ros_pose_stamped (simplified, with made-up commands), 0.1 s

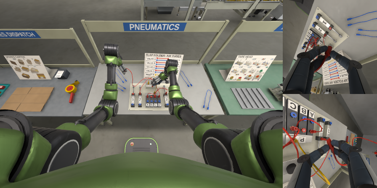R 616 -111 225, -28 73 -63, -21 59 78, 3, tips 0 -9 144, 12 12 147, -12 9 146. L 652 143 358, -3 -31 -95, 83 52 -20, 0, tips 0 8 143, 12 -14 147, -12 -3 144. Base. Head 0 60. Camera 102 0 937, 50 0 -87, 0 -100 0
right_pose: {position: {x: 0.6156, y: -0.1106, z: 0.2250}, orientation: {x: 0.158, y: -0.888, z: -0.424, w: 0.085}}
right_gripper: {position: 0.0028}
right_thumb: {thumb_x: 0.0000, thumb_y: -0.0095, thumb_z: 0.1437}
right_index: {index_x: 0.0115, index_y: 0.0116, index_z: 0.1466}
right_middle: {middle_x: -0.0115, middle_y: 0.0093, middle_z: 0.1456}
left_pose: {position: {x: 0.6519, y: 0.1433, z: 0.3578}, orientation: {x: 0.467, y: 0.870, z: -0.145, w: 0.060}}
left_gripper: {position: 0.0000}
left_thumb: {thumb_x: 0.0000, thumb_y: 0.0080, thumb_z: 0.1433}
left_index: {index_x: 0.0115, index_y: -0.0139, index_z: 0.1474}
left_middle: {middle_x: -0.0115, middle_y: -0.0026, middle_z: 0.1440}
base: {forward: 0.0000, left: 0.0000, turn_left: 0.000}
head: {pan: 0.002, tilt: 1.046}

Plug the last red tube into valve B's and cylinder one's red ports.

right_pose: {position: {x: 0.6062, y: -0.1171, z: 0.1808}, orientation: {x: 0.161, y: -0.887, z: -0.421, w: 0.098}}
right_gripper: {position: 0.0000}
right_thumb: {thumb_x: 0.0000, thumb_y: 0.0034, thumb_z: 0.1377}
right_index: {index_x: 0.0115, index_y: -0.0004, index_z: 0.1414}
right_middle: {middle_x: -0.0115, middle_y: -0.0012, middle_z: 0.1417}
left_pose: {position: {x: 0.6599, y: 0.1510, z: 0.3216}, orientation: {x: 0.421, y: 0.870, z: -0.253, w: -0.054}}
left_thumb: {thumb_x: 0.0000, thumb_y: -0.0043, thumb_z: 0.1376}
left_index: {index_x: 0.0115, index_y: 0.0018, index_z: 0.1409}
left_middle: {middle_x: -0.0115, middle_y: 0.0040, middle_z: 0.1407}
base: {forward: 0.0000, left: 0.0001, turn_left: 0.000}
